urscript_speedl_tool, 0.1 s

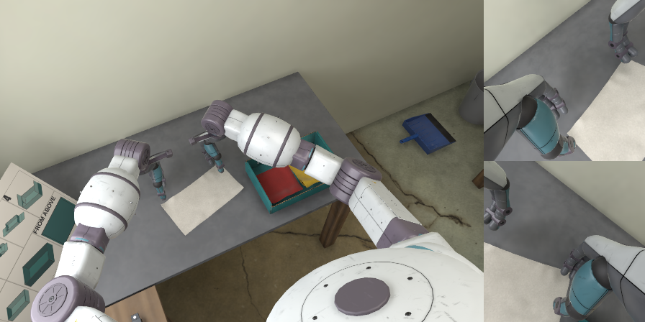R -133 1193 714, 20 89 -41, -46 46 76, 47, tips 21 25 153, 30 92 154, 6 92 154. L -318 1193 616, 20 89 -41, 28 -46 -84, 47, tips 21 -25 153, 30 -92 154, 6 -92 154. Base. Camera 2007, -3 85 52, 100 4 0

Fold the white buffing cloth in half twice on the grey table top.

speedl(in_tool([0.001, 0.006, 0.009, -0.37, 0.02, 0.07]), a=5) # right
rq_move(155) # right
set_thumb([0.000, 0.000, 0.000]) # right
set_index([0.000, 0.000, 0.000]) # right
set_middle([0.000, -0.010, 0.007]) # right
speedl(in_tool([0.023, 0.017, 0.016, 0.36, -0.10, 0.38]), a=5) # left
rq_move(157) # left
set_thumb([0.000, 0.000, 0.000]) # left
set_index([0.000, 0.000, 0.000]) # left
set_middle([0.000, 0.000, 0.000]) # left
set_base([0.000, 0.000, 0.00])
